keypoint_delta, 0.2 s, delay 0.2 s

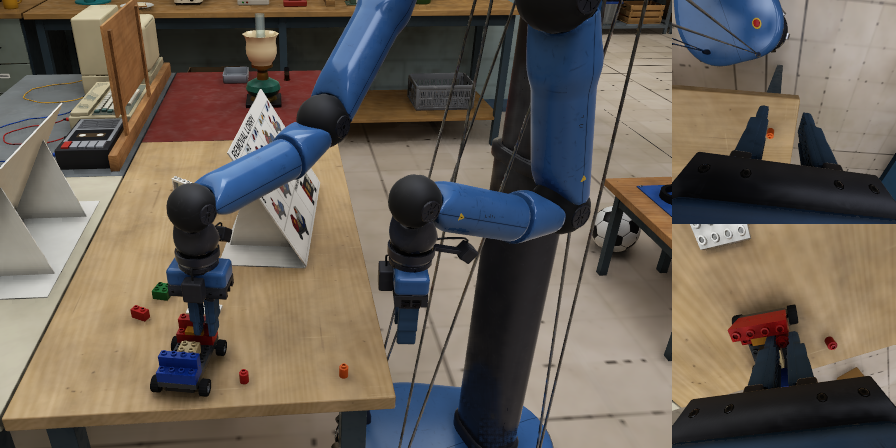R -214 662 826, 0 100 -1, 99 0 -11, 14. L 114 620 774, 0 100 0, -1 0 -100, 38. Base. Camera 737, 0 49 87, 100 -1 0

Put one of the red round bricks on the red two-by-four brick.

R501504501513500498485500501 L500500500 B500500500
